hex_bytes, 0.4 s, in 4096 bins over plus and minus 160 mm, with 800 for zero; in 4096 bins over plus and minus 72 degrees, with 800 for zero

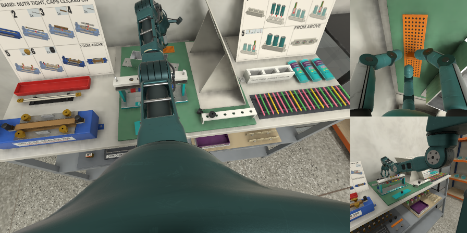R -77 514 685, -4 97 24, -38 21 -90, 27, tips 0 -22 152, 19 11 153, -19 11 153. Base. Head -7 62. Camera 573, 0 88 47, 100 0 0

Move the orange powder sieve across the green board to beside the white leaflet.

7F58418B3803803811D0F800800800800800800800800800800800800800800
